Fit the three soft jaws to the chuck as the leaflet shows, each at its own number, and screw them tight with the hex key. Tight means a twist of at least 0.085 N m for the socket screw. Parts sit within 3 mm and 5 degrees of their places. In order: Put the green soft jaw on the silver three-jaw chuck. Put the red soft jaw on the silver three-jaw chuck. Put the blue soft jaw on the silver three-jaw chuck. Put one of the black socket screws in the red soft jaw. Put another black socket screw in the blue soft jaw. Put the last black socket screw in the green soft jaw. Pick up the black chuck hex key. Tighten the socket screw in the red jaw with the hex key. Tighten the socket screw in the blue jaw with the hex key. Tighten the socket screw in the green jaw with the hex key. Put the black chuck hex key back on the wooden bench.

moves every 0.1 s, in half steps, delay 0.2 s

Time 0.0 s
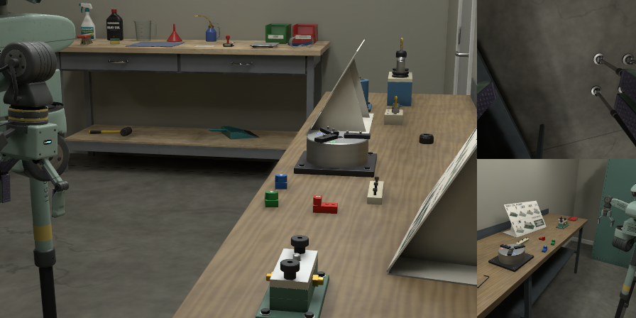C514 R410599555494600495411497546120e335566591

hold
R500494500
R500480500e500482500
R500464500e500464500
R500454500e500454500
R500458500e500458500
R500466500e498462499
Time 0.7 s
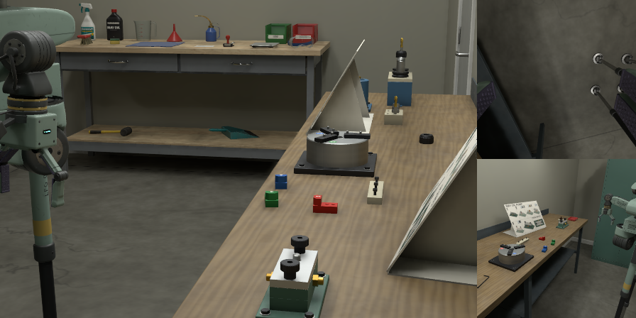C514 R410594555494600495411497546120e335562591

R500482500e498478499
hold
hold
hold
hold
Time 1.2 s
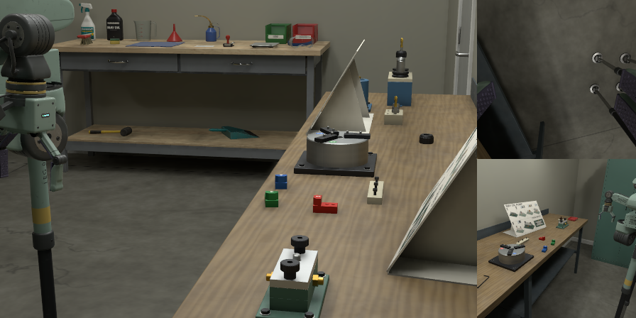C514 R410588555494600495411497546120e335555591

R533504533490522489460
R566510565479544476460e487486517
R578512580480554472460e492484514
R576510580487554472500e510502492
R580512581494554474500
R580514581502556476460e540498473
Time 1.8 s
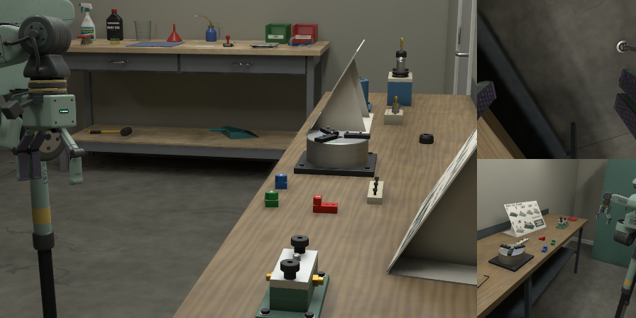C514 R421590566504599484426513566120e333553594

R578512582508554477460e552496468
R578512582510552478460e564502461
R580512583513554481460e575500460
R578514580515552481463e585508458
R578514582517552482500e594514458
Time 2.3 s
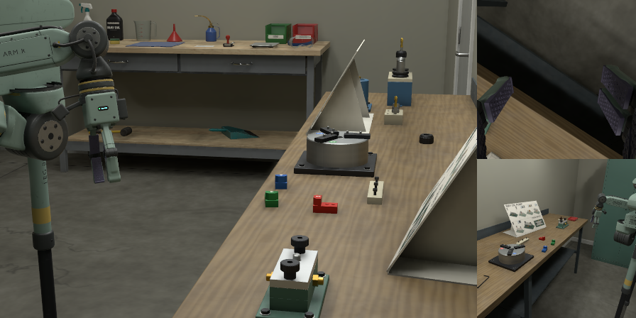C514 R441593587515597479471524593087e345552586

R578512582517552482500e600512464
R576512580519552484500e605516470
R576512582520554487500e606504480
R576514580520552487500e610506489
R576512580518552488500e610500498
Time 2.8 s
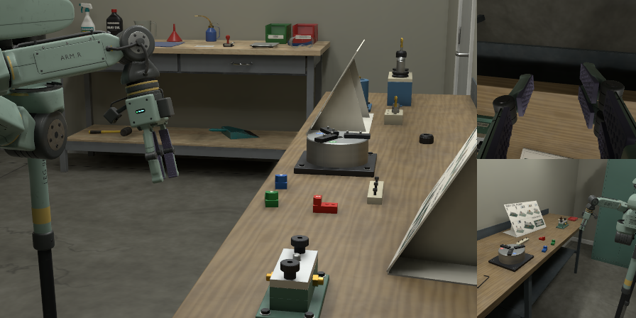C514 R462596609522596484522511597050e370554577

R578512582520554489500e619508504
R576512580517554490500e614504513
R578514582517556492500e624512522
R578512582514556495500e625504537
R576512580509554498500e628508548
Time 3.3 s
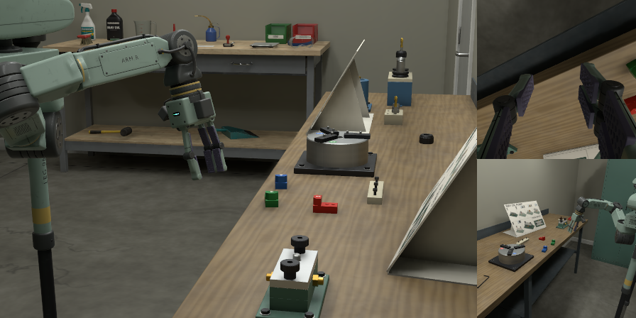C514 R484600632524596489569491572050e407555579

R575512577504554501500e624498563
R572512574495554505500
R570512572487554511500
R565510569480552511500
R555508558479546511500
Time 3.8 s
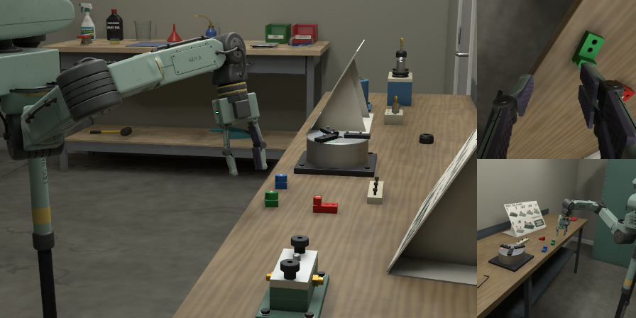C514 R502603651517597483593490534050e434553592

R534504536486528507500
R513500512494510500500
hold
R499498498
R501504498
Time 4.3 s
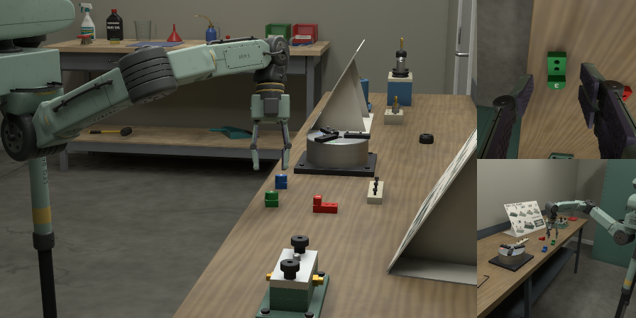C514 R513605663501594467600500504050e454551615

R502522486502500501500e495504488
R503544472
R502554469
R500556477
R500544485
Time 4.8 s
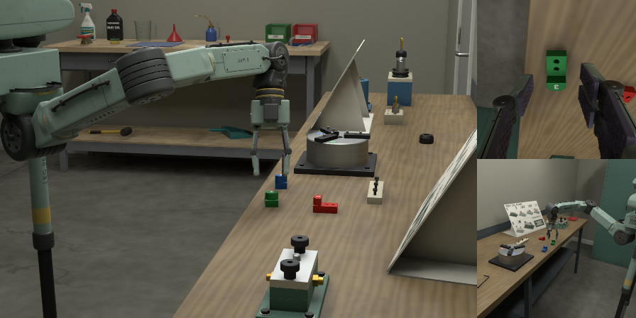C514 R514609661501595468600500504050e453552613

R501532490
R500516494
hold
hold
R500500500500500500460
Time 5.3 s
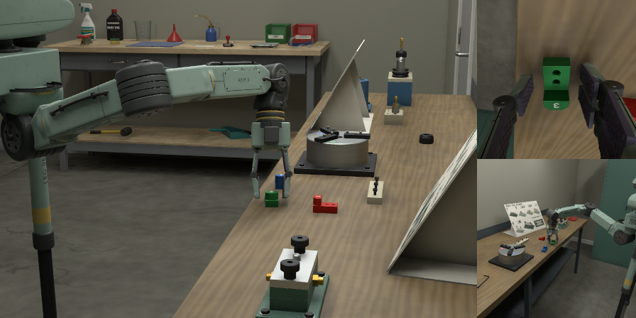C514 R514620657501595468600500504050e453557609

R500500500500500500460
R500500500500500500460
R500500500500500500460
R500500500500500500465
hold
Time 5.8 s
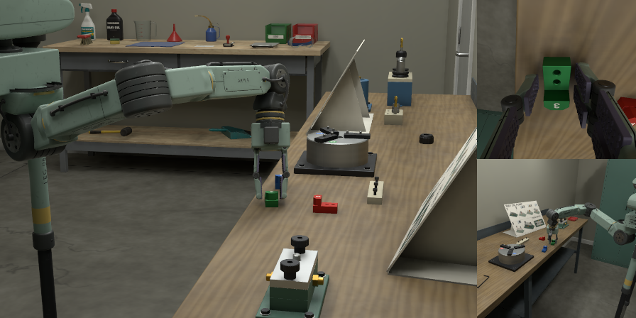C514 R514620657501595468600500504035e453557609

hold
hold
hold
hold
R500466500e494478507
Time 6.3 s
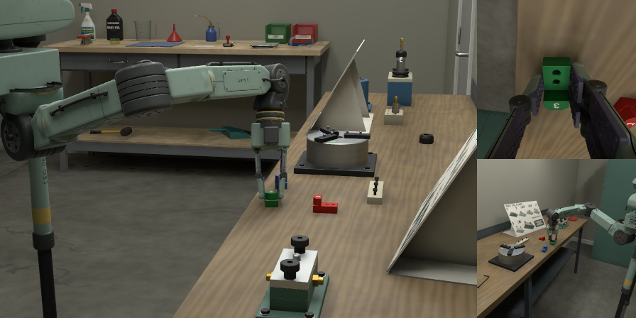C514 R514620657501595468600500504028e453557609

R499432502500496500500e489464510
R496408509504480501500e482460504
R490406516509462504500e477466494
R484408521511442505500
R478416527512424503500
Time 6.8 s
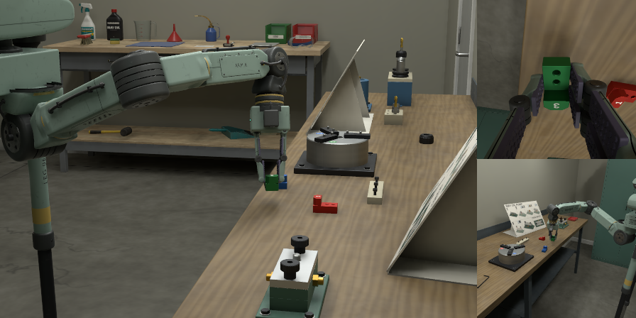C514 R513608657503595469600500510028e450551610

R475442531510414501500
R477470531509412498500e480518466
R479486532507412496500e480524464
R477488531504412493500e484530465
R475484531501412488500e486532467
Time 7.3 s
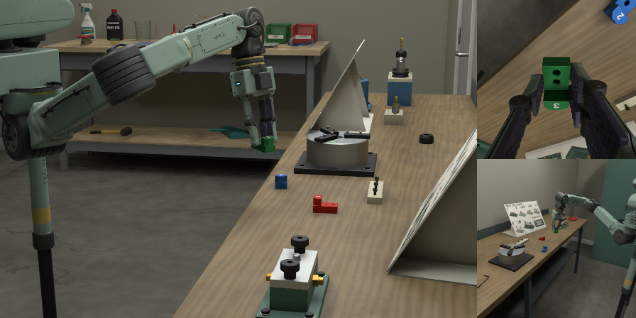C514 R508590664518597485572498570028e444550603

R478480529500420485500e487530472
R487486517498450491500
R495494505499482498500
R499500502500496500500
R500500500
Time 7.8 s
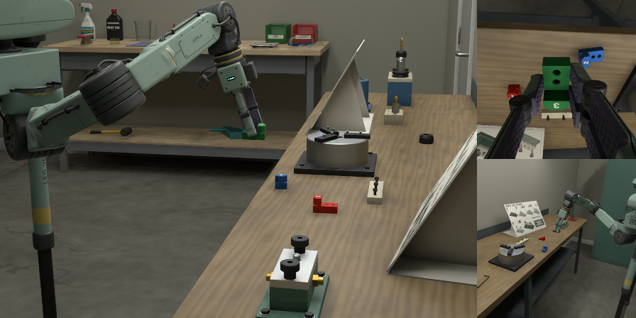C514 R503586672531595503510494599028e440557596

hold
hold
B501503500
B503508500
B506514500
B509519500
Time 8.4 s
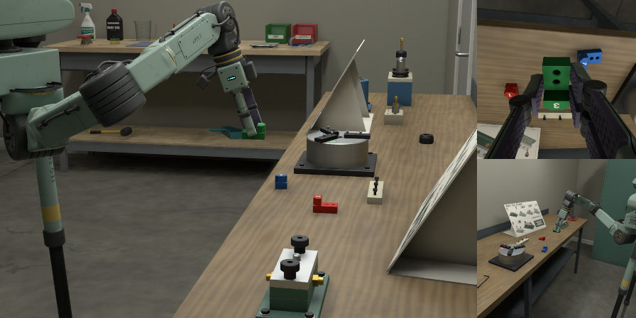C514 R503586672531595504508493599028e441557596

B511524500
B513529500
B515534500
B516537500
B517540500
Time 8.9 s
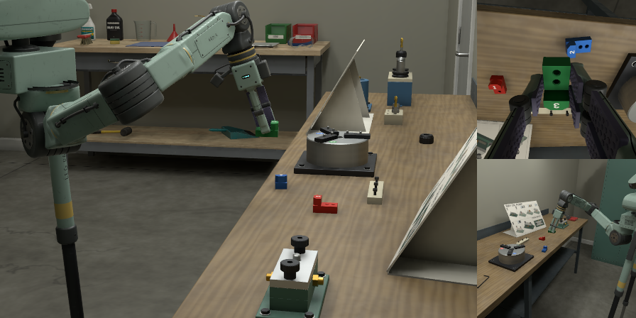C514 R513586681531595504508493599028e452557606

B518541500
B518542500
B519544500
B519544500
B519543500
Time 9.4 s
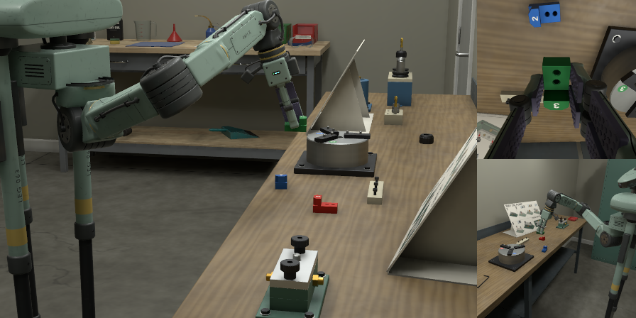C514 R529586694531595504508494599028e467557618

B518540500
B517538500
B515535500
B513531501
B511527501
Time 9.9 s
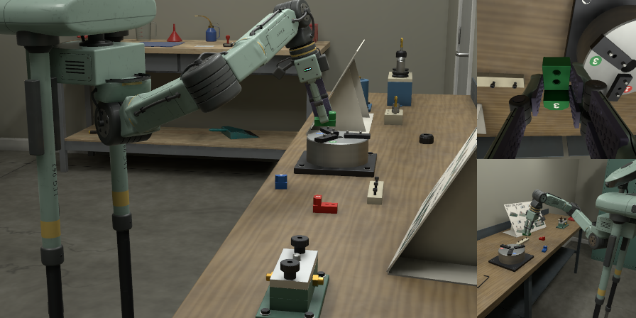C514 R547586710531595504508494599028e485557634

B510522500
B508517500
B505511500
hold
hold
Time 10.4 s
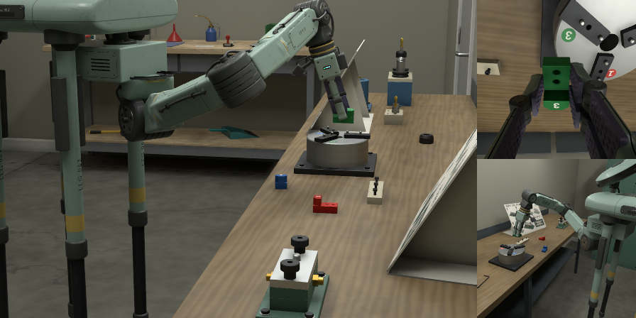C514 R558586720531595503508494599028e496557644

hold
hold
hold
R490500514498466501500
R479502525495430503500
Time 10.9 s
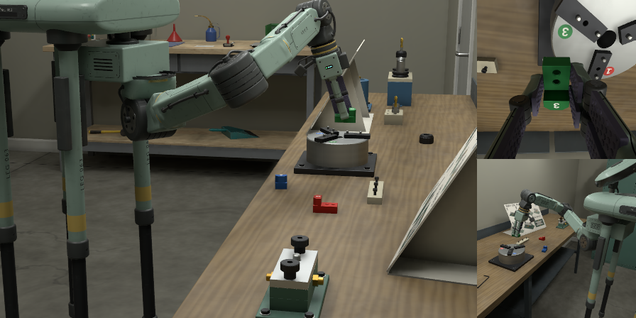C514 R559586721531595504508494599028e497557645

R475504531494414500500e514540495
R475504533497414497500e513538497
R475504533497414495500e516542500
R475502531498420493500e516544500
R485502519499450496500e510528501
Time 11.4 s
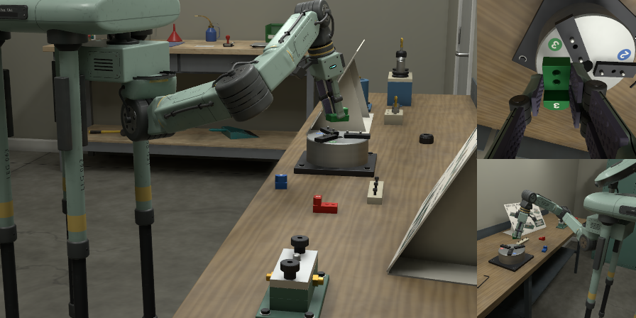C514 R554587727525595516454497589028e500565644

R494500507501480498500
hold
hold
R498528499500502500500
R496552501
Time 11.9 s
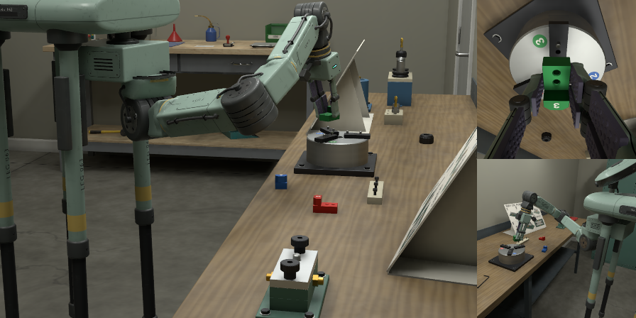C514 R551587731521595525423500564028e502571644

R496548501
R498528499
R500518500
R500516500
R500510500
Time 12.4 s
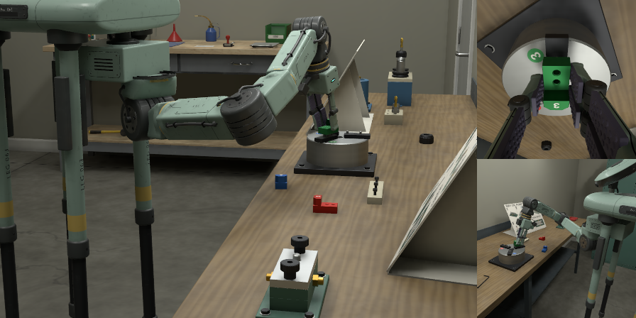C514 R550596731521595524424500565028e502577642

hold
hold
R500506500500500500514
hold
hold
hold
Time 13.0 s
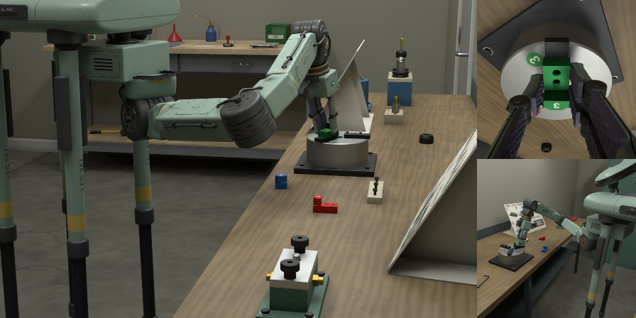C514 R550598731521595524424500565028e501577642

hold
hold
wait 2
R500466500e500472506
R498438493496496499508
R493444463486476492500e483460493
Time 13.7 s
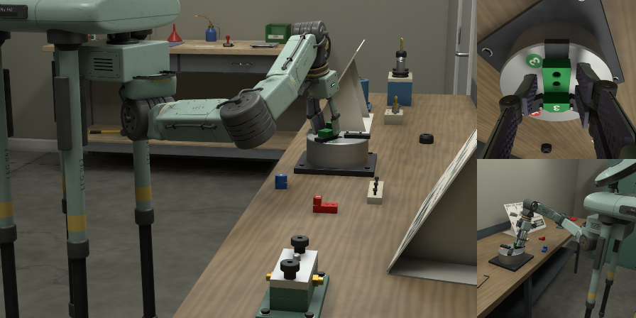C514 R550598731521595525424500565042e501578642

R490474429473456485500e454460471
R486500403464442480500e429462455
R482518396461436484500e420474450
R482526394460432487500e420488452
R483528392461432490500e417496455
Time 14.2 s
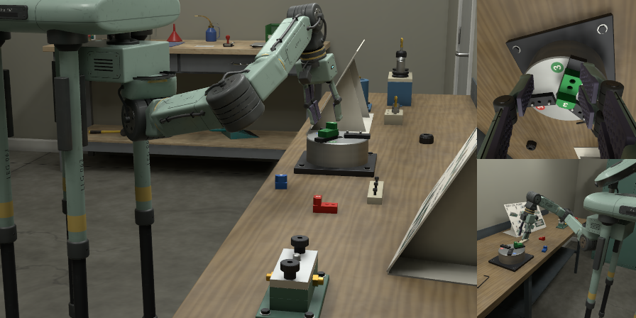C514 R548589718525596514410517540050e493567637

R483526392464432495500e420510458
R482526394467432500500e415504463
R481528392468428502500e415512467
R480526394468428502500e423532470
R482526394472430503500e430546473
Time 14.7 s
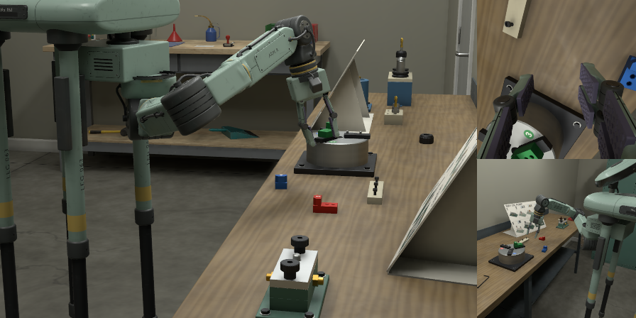C514 R544596690528596499407527474050e471567626

R484526395474430504500e431550478
R483526392475428502500e430550484
R482526396477430500500e427550487
R482526394479428501500
R484524405481434501500
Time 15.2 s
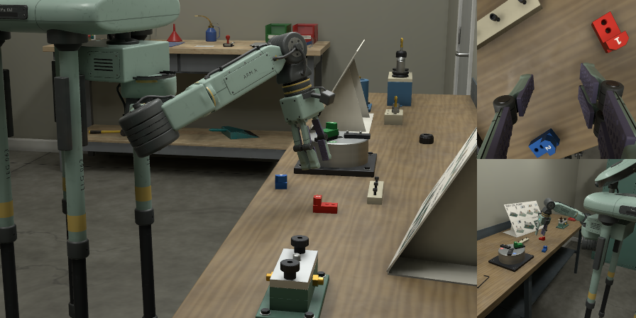C514 R539603662529595494444512418050e451579619

R489518439487458501500
R495506478
hold
R501498502498500499500
R502504501
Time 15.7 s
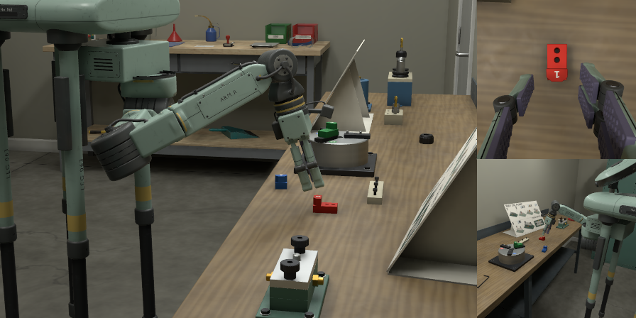C514 R535608643531595496485501401050e439589618

R511522499
R517540498
R519548499e506518502
R517546498
R511534497
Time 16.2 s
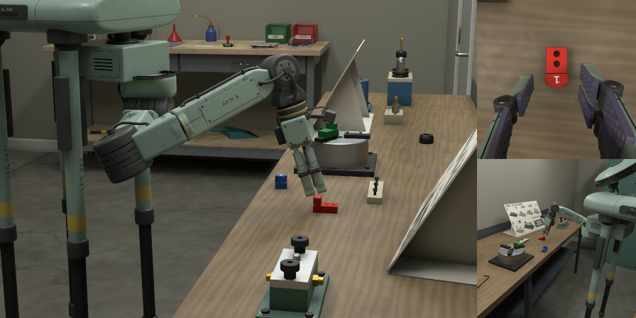C514 R537612642531595495485500401050e440591618

R508524500
hold
R500502500
hold
R500500500500500500460
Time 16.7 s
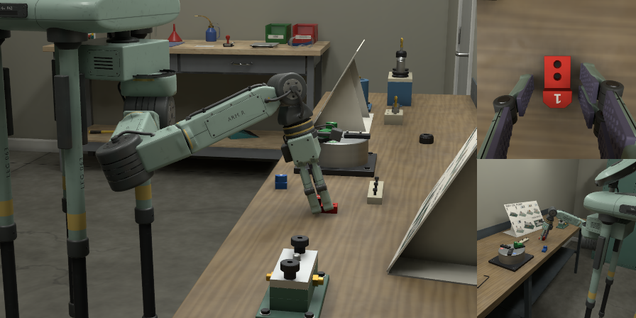C514 R540620642531595495485500401050e441594618

R500500500500500500460
R500500500500500500460
R500500500500500500460
R500500500500500500465
hold
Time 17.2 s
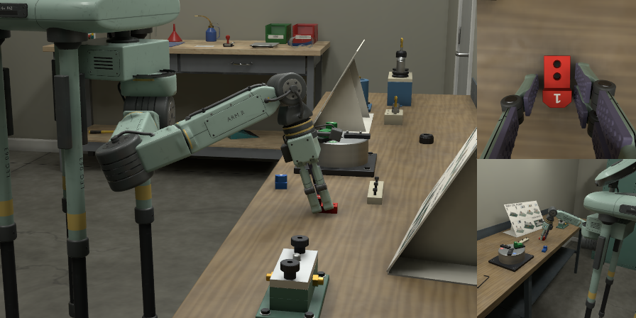C514 R540620642532595495485500401035e441594618

hold
hold
hold
hold
R500468500
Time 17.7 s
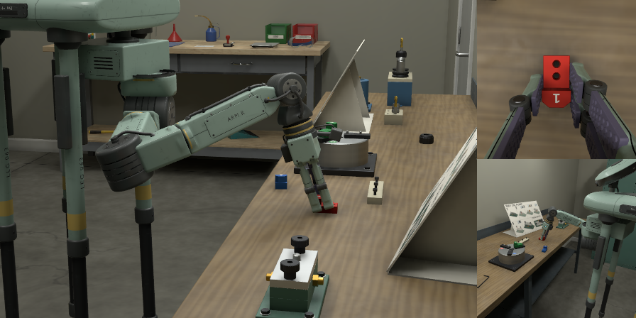C514 R540620642532595495485500401028e441594618

R501436504
R505418520498502501500
R512420540e541436502
R518420558496500501500e541408509
R519424569496500501500e538400514
